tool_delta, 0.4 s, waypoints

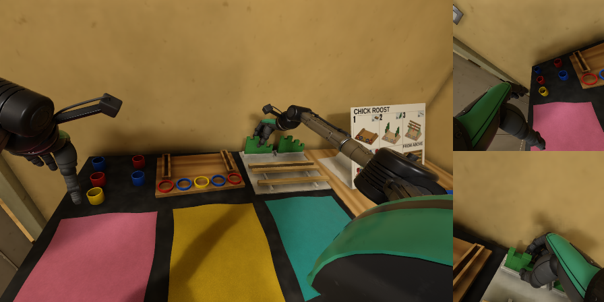R 165 419 697, -31 95 0, -16 -5 99, 28, tips 15 26 124, 21 68 125, 4 68 126, -12 68 122, -27 71 109. L -280 293 293, 0 100 0, 61 0 -79, 96, tips 15 12 123, 21 -106 124, 4 -106 125, -13 -107 122, -28 -104 102. Base. Head -38 28. Camera 1299, 5 56 82, 100 -9 0

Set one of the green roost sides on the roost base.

R495499517500500500499t500500500i500499500m500500500r500500500l500500500 L500500500 B500500500
